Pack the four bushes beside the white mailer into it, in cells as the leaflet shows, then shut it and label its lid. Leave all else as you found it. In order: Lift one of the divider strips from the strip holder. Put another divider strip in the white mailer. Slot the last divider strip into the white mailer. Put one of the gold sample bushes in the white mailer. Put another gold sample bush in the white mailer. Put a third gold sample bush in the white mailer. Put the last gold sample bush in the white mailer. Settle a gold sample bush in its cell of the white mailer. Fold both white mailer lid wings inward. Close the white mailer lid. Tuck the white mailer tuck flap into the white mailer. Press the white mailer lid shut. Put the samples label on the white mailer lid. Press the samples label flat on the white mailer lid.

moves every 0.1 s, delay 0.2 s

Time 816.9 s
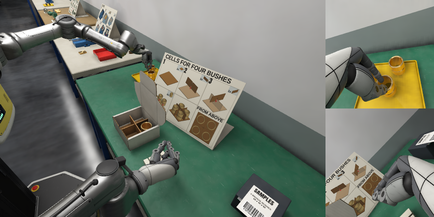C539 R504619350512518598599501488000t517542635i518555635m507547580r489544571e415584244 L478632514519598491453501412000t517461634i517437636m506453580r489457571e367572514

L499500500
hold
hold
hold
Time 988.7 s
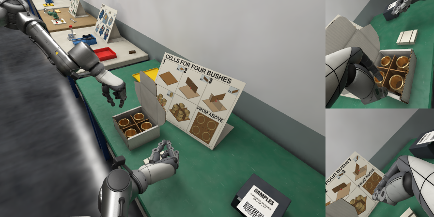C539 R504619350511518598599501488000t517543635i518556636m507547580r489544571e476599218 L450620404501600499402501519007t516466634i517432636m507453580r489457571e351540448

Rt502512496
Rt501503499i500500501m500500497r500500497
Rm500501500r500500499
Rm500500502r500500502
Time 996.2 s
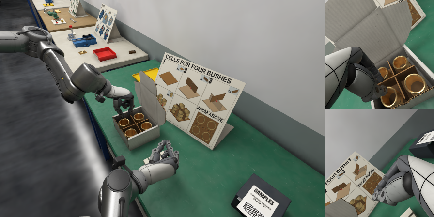C539 R504619350511518598599501488000t517542635i518554635m507547580r489544571e476600218 L461629397501600500421501439002t516463634i517436635m507453580r489457571e370567437

L506505489500481500500e524515480
L506505490501480500500
L506505490501480500500
L505505490501481501500
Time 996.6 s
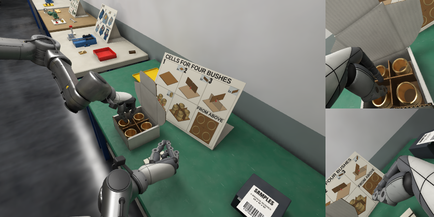C539 R504619350511518598599501488000t517542635i518554635m507547580r489544571e476599218 L464631393502600500441501419002t516463634i517436635m507453580r489457571e379574430

L505504491500484501500
L504503493500487500500
L501502496501492500500
L499500498
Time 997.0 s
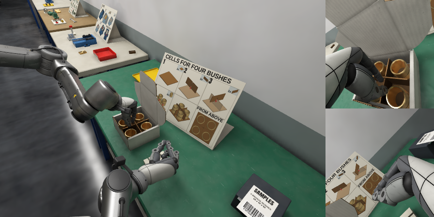C539 R504619350511518598599501488000t517542635i518554635m507547580r489544571e476599218 L468633389501600500465501406002t516463634i517436635m507453580r489457571e387580421

hold
hold
hold
hold
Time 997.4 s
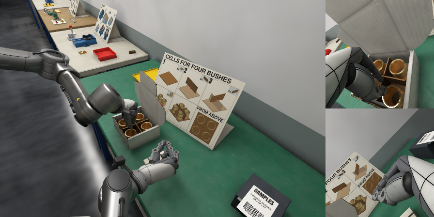C539 R504619350511518598599501488000t517542635i518554635m507547580r489544571e476600218 L468634388501600501472501404002t516463634i517436635m507453580r489457571e389582418

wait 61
L499507500e500500500
L499514501499500499500e499503499
L499514501
L499511500
L499509500
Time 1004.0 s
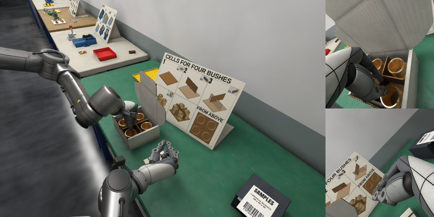C539 R504619350511518598599501488000t517542635i518554635m507547580r489544571e476600218 L469637389501600501472501404002t516463634i517436635m507453580r489457571e389582418

L499508500
L498505500
hold
hold
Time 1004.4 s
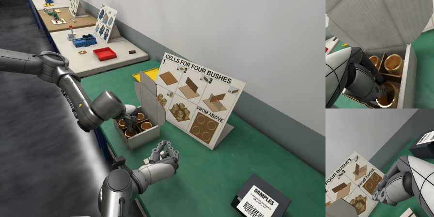C539 R504619350511518598599501488000t517542635i518555635m507547580r489544571e476600218 L469641389501600500472501404002t516463634i517436635m507453580r489457571e388584418

hold
hold
hold
Rt501504499
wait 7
Lt501497500i500502500
Lt501495500i500504500
hold
Lt501496500i501504500
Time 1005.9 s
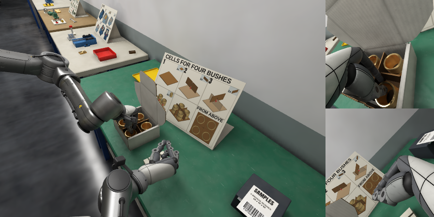C539 R504619350511518598599501488000t517542635i518555635m507547580r489544571e476600218 L469642389501600500472501404001t517462634i517437635m507453580r489457571e388585417

Lt500501500i501504500
Lt500501500i500504501
L499499500t500495499i500503499
Rt501505499 L500499500501500500500t502483494i502514494m500500498r500500498
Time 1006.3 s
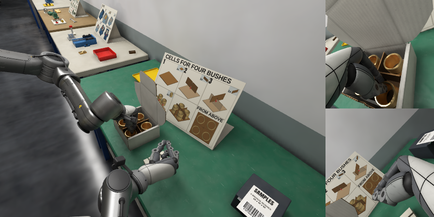C539 R504619350511518598599501488000t517542635i518555635m507547580r489544571e476600218 L469642389501600500472501404000t517460635i518441636m507453580r489457571e388585417

L500498500t503472489i505524488m500500496r500500497
Rt501504499 L500497500t504469486i506528485r500500497
L500497500t504470486i506528485m500500497r500500497
L500497501t503470486m500500497r500500497
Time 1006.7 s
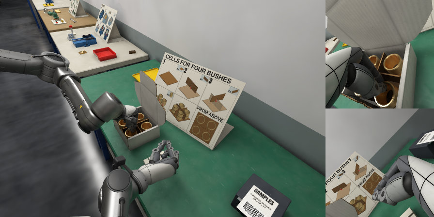C539 R504619350511518598599501488000t517542635i518555635m507547580r489544571e476600218 L469642389501600501472502404000t517457634i518443635m507453577r489456569e389585417

L500498502t503470486m500500497r500500497
L500500501t503470486m500500497r500500497
L500501500t503470486m500500497r500499497
L499501500t503470486m500500497r500499497
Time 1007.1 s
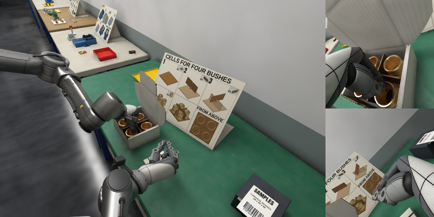C539 R504619350511518598599501488000t517542635i518555635m507547580r489544571e476600218 L470642389501600501472502404000t517457634i518443635m507453574r489456565e389584417

Lt503470486m500500497r500499497
Lt503470486m500500497r500499498
Rt501505499i500499500 Lt503470486m500499497
Lt503470486r500498499
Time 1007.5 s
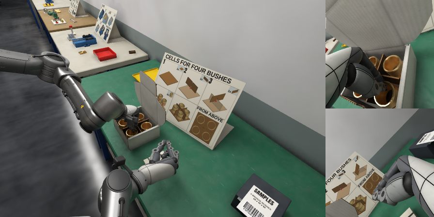C539 R504619350511518598599501488000t517542635i518555635m507547580r489544571e476599218 L470642389501600501472502404000t517457634i518443635m507453570r489455561e389584417

Rt501511497i501493498m500500499r500500499 Lt503470486
Rt501511497i501490497m500500497r500500497 Lt503470486
Rt501510497m500500496 Lt503470486
Rt501509497i501492497r500500497 Lt503470486
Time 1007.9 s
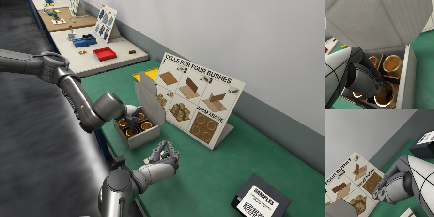C539 R504619350511518598599501488000t517544635i518556636m507547579r489544570e476600218 L470642389501600501472502404000t517457634i518443635m507452568r489453560e389584417

Rt500502499i500499500r500500499 Lt503470486
Rm500500502r500500501 Lt503470486
Ri500501500m500500503r500500503 Lt503470486
Rt501510497i501493498r500500502 Lt503470486
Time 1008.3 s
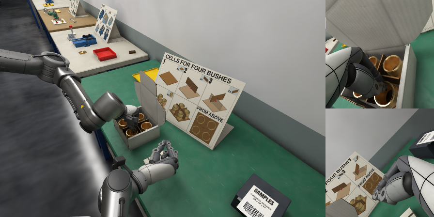C539 R504619350511518598599501488000t517542635i518555635m507547576r489544567e476600218 L470642389501600501472502404000t517457634i518443635m507452568r489453560e389584417

Rt501510497m500500499r500500499 Lt503470486
Rt501504499i500499500m500500499r500500499 Lt503470486
Rt501511496i501492497m500500498r500500499 Lt503470486
Rt502513496i502490496m500500497r500501497 Lt503470486
Rt501508498i501494498m500500497 Lt503470486
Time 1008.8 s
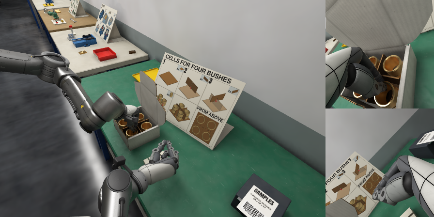C539 R504619350511518598599501488000t517543635i518556636m507547577r489544568e476600218 L470642389501600501472502404000t517457634i518443635m507452568r489453560e389584417

Rt501503499i500501500m500501500r501500500 Lt503470486
Rt501504499m500500503r500499503 Lt503470486
Rm500500504r500499504 Lt503470486
Rm500500503 Lt503470486
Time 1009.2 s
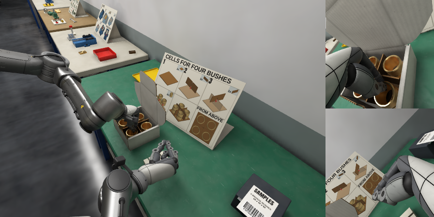C539 R504619350511518598599501488000t517542635i518554635m507547575r490544567e476600218 L470642389501600501472502404000t517457634i518443635m507452568r489453560e389584417

Rm500500502r500500502 Lt503470486
Lt503470486
Rm500500501r500500501 Lt503470486
Lt503470486
Lt502470486
Lt502470486
Lt502470486
Lt502470486
Lt502470486
Lt502470486
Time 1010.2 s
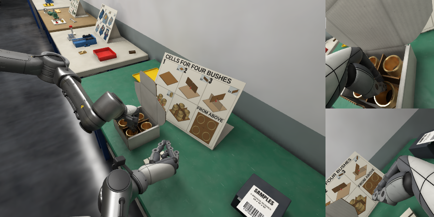C539 R504619350511518598599501488000t517542636i518554635m507547580r489544571e476600218 L470642389501600501472502404000t517457634i518443635m507452568r489453560e389584417

Lt502470486
Lt502470486
Lt502470486
Lt502470485
Lt502470485
Lt502470486
L499500500t502470486
Lt502470486
Lt502470486
Lt502470486
Lt502470486
Lt502470486
Lt502470486
Lt502470486
Lt502470486
Lt502470486
Lt502470486
Lt502470486
Lt502470486
Lt502470486
Lt502470486
Lt502470485
Lt501470485
Lt501470485
Lt501470486
Lt501470486
Lt501470486
Lt501470486
Lt501470486
Lt501470486
Lt501470485
Lt501470485
Lt501470485
Lt501470486
Lt501470486
Lt501470486
Lt501470486
Lt501470486
Lt501470485
Lt501470485
Lt501470485
Lt501470486
Lt501470486
Lt501470486
Lt501470486
Lt501470485
Lt501470485
Lt501470485
Lt501470486
Lt501470486
Lt500470486
Lt500470486
Lt500470485
Lt500470485
Lt500470485
Lt500470486
Lt500470486
Lt500470486
Lt500470486
Lt500470485
Lt500470485
Lt500470485
Lt500470486
Lt500470486
Lt500470486
Lt500470486
Lt500470485
Lt500470485
Lt500470485
Lt500484494i503515494
Lt500501500i500501500
Li500499500
hold
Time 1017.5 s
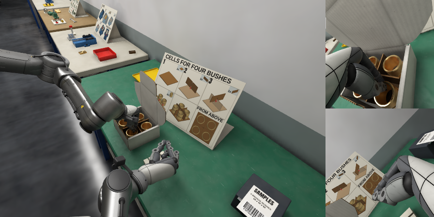C539 R504619350511518598599501488000t517542635i518554635m507547580r489544571e476600218 L470642389501600501472502404000t517457634i518442635m507452568r489453560e389584417

Lt500500499i500500499
Lt500501500i500499500
Lt500502500i500498500
Li499498500
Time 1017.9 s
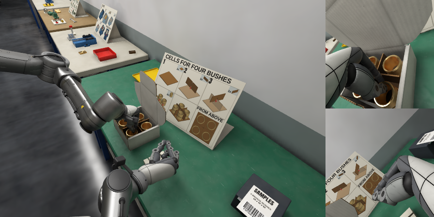C539 R504619350511518598599501488000t517542635i518554635m507547580r489544571e476600218 L470642389501600501472502404000t517459634i518441635m507452568r489453560e389584417

L498494500
L498483499m500500502r500501503
L496475502499502499500i500499500m500503505r500501505e499487509
L493474509499505497500m500500506r500501506e490484518
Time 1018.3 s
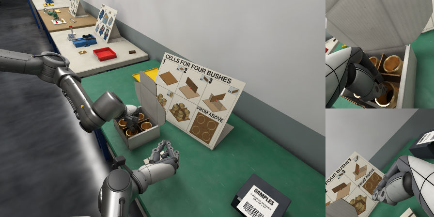C539 R504619350511518598599501488000t517542635i518554635m507547580r489544571e476600218 L470641389501600501472502404000t517461634i517439635m507452568r489453560e389584417

L490478518498509494500i500499500m500500504r500501506
L486485524497513492500m500500502r500501505
L483490528497515491500t500501500m500499504r500502504
L482492529497516490500
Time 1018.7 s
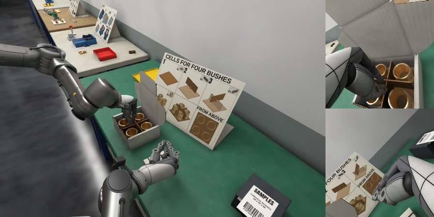C539 R504619350511518598599501488000t517542635i518554635m507547580r489544571e476599218 L467631394507600499463502407000t517461634i517438635m507452574r489455568e384579424

L483492528496517489500m500499504e445488528
L483492528496517489500r500500501e443487524
L483492529496516489500e443487519
L483493530496516489500m500501501e444488515
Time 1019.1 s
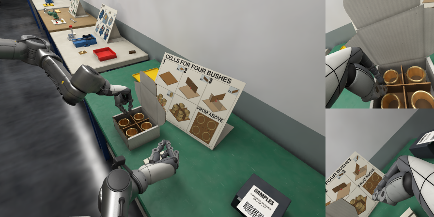C539 R504619350511518598599501488000t517542635i518554635m507547580r489544571e476599218 L461628405520598491442504418001t517462634i517438635m507452578r489457571e363575437

L483493530496516489500
L483492530497517489500m500501501
L483492530497517489500
L483493530496516489500
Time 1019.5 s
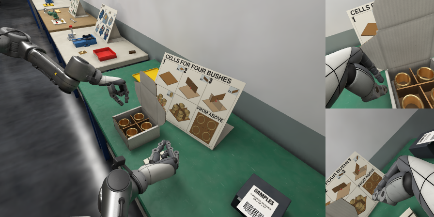C539 R504619350511518598599501488000t517542635i518554635m507547580r489544571e476599218 L455624417531593481426510433000t517462634i517438635m507453580r489456571e341569443

L484492530496516489500
L484492530496516489500
L485493528495513489500
L487495523493507489500
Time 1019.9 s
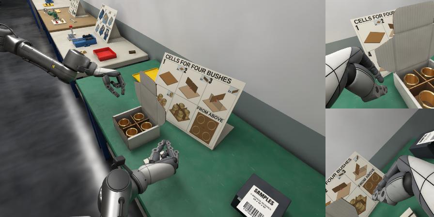C539 R504619351511518598599501488000t517542635i518554635m507547580r489544571e476599218 L448621429538587469414520452000t517462634i517438635m507453580r489456571e324563445

L490498517491500490500
L492500511489493491500
L493501508487489492500
L494502506487487492500
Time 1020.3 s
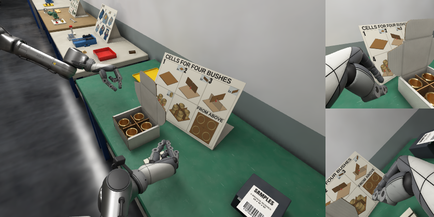C539 R504619351511518598599501488000t517542635i518554635m507547580r489544571e476599218 L444619437547577457415528456000t517462634i517438635m507453580r489456571e316562444

L495502506487487492500
L495502506487487492500
L495501506486487491500
L494502506486487491500
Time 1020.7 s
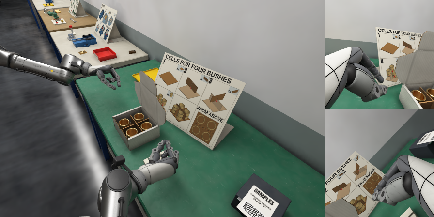C539 R504619351511518598599501488000t517542635i518554635m507547580r489544571e476599218 L442619440563563454427526437000t517462634i517438635m507453580r489456571e308578437

L494502506487487492500
L495502505487487492500
L495502504487487492500
L495503504487486492500
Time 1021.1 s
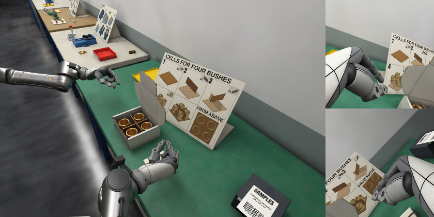C539 R504619351511518598599501488000t517542635i518554635m507547580r489544571e476599218 L441618443577546456442520421000t517462634i517438635m507453580r489456571e303595425

L496502504487486492500
L496502504487487492500
L496502504488488492500
L497501503489490493500
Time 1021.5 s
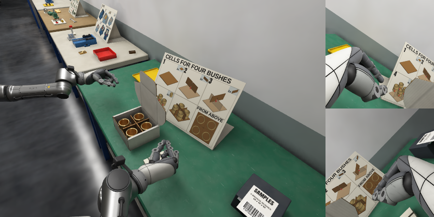C539 R504619351511518598599501488000t517542635i518554635m507547580r489544571e476599218 L439619446589529464460509409000t517462634i517438635m507453580r489456571e304611409

L498501502492493495500
hold
hold
L499499499500499500500
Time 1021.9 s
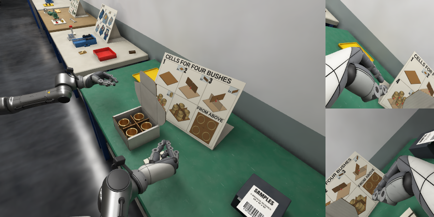C539 R504619350511518598599501488000t517542635i518554635m507547580r489544571e476599218 L438619448594517472472500404000t517462634i517438635m507453580r489456571e307622397

hold
hold
hold
hold
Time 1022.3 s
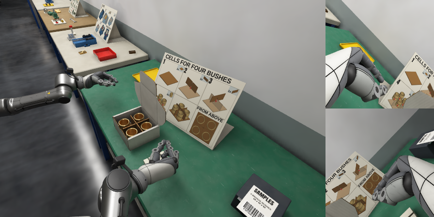C539 R504619351511518598599501488000t517542635i518554635m507547580r489544571e476599218 L438619448595517473473500404000t517462634i517438635m507453580r489456571e308623395

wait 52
Ri500499500
Rt501505499
Rt501511497i501492498m500500499r500500499
Rt502512496i502490496m500500496r500500497
Rt501509497i501492497
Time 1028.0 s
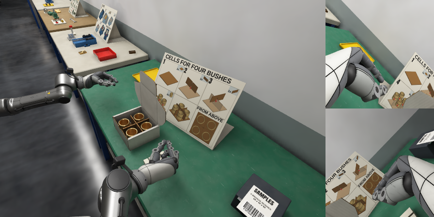C539 R504619351511518598599501488000t517543635i518556636m507547580r489544571e476599218 L438619448595517473473500404000t517462634i517438635m507453580r489456571e308623395

Rt500502499i500499500r500501497
Ri500501500m500500501r500500501
Rm500500503
Rt501506498i500498499r500499503
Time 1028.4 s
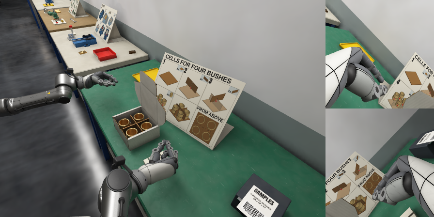C539 R504619351511518598599501488000t517542635i518554635m507547576r489544568e476599218 L438619448595517473473500404000t517462634i517438635m507453580r489456571e308623395

Rt501504499i500501500m500500502
Ri500501500
Rm500500501r500500501
hold
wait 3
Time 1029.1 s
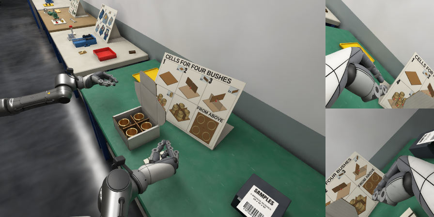C539 R504619351511518598599501488000t517542635i518555635m507547580r489543571e476599218 L438619448595517473473500404000t517462634i517438635m507453580r489456571e308623395

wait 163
Rt501505499
Ri500499500
Rt501504499
Rt501510497i501493498
Rt501512496i501490496m500500497r500500497
Rt501512496i501489496
Rt501512496i502489496m500500496r500500497
